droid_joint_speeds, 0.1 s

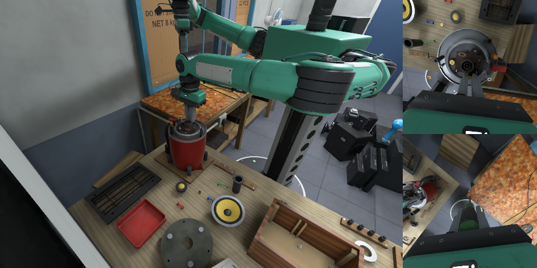R joints 115 57 -88 110 111 -106 -109, 499 -296 401, 0 0 -100, -26 -97 0, 29. L joints 99 13 -99 88 -81 84 -81, 584 -30 216, 0 0 -100, 43 -90 -1, 9. Torso joints 604. Base. Camera 837 515 602, -39 -69 -61, -88 46 4

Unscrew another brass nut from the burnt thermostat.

[0.00, 0.00, 0.00, 0.00, 0.00, 0.00, 0.00, 1.00, 0.08, 0.00, -0.12, 0.02, 0.08, -0.13, 1.39, 1.00, 0.000, 0.000, 0.000, 0.00]
